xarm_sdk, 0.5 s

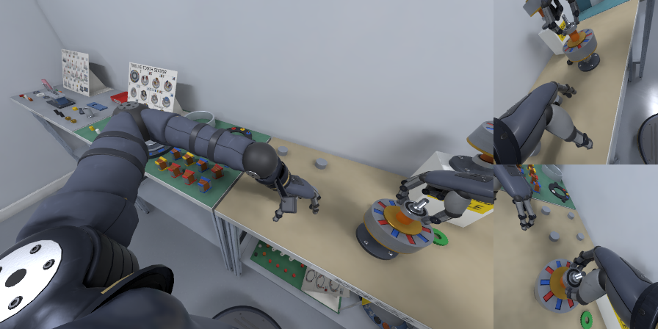R 496 -208 179, -3 2 -100, 73 68 0, 39, tips 15 19 124, 24 73 125, 6 74 125, -10 42 56, -22 42 51. L 406 34 103, -7 -6 -100, -68 73 0, 96, tips 15 10 124, 24 -104 125, 6 -104 125, -10 -40 66, -21 -39 60. Base. Camera 124 38 521, 64 34 -69, 47 -88 0
right.set_servo_cartesian([495.6, -208.4, 179.2, -179.8, -1.9, 132.8])
right.set_gripper_position(345)
right.move_thumb(14.8, 19.5, 124.1)
right.move_index(24.1, 72.7, 125.4)
right.move_middle(6.1, 74.2, 125.2)
right.move_ring(-10.4, 42.3, 56.0)
right.move_little(-21.8, 41.9, 50.9)
left.set_servo_cartesian([406.0, 34.3, 102.8, -179.9, -5.3, -137.0])
left.set_gripper_position(850)
left.move_thumb(14.8, 10.0, 123.6)
left.move_index(23.9, -104.0, 124.6)
left.move_middle(6.3, -104.2, 125.3)
left.move_ring(-9.8, -40.1, 66.1)
left.move_little(-21.4, -39.3, 60.0)
base.move(0.0, 0.0, 0.0)

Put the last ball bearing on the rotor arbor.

right.set_servo_cartesian([496.4, -209.2, 183.8, -179.8, -1.9, 132.8])
right.set_gripper_position(386)
right.move_thumb(14.6, 16.5, 124.1)
right.move_index(24.0, 76.1, 125.5)
right.move_middle(6.1, 77.6, 125.5)
right.move_ring(-10.1, 42.2, 56.0)
right.move_little(-21.4, 41.8, 50.8)
left.set_servo_cartesian([405.9, 34.3, 102.8, -179.9, -5.2, -137.0])
left.move_thumb(14.8, 10.7, 123.3)
left.move_index(23.8, -104.0, 124.6)
left.move_middle(6.3, -104.1, 125.1)
left.move_ring(-9.9, -40.0, 65.9)
left.move_little(-21.2, -39.4, 60.0)
